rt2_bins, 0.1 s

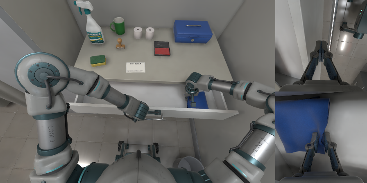R 502 -324 785, -2 -23 -97, 0 97 -23, 14. L 362 5 841, 24 0 -97, -97 1 -24, 0. Base. Camera 156 1 1504, 47 3 -88, 5 -100 0

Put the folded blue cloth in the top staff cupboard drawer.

0 128 126 129 130 128 128 238 128 128 128 128 128 128 255 128 128 128
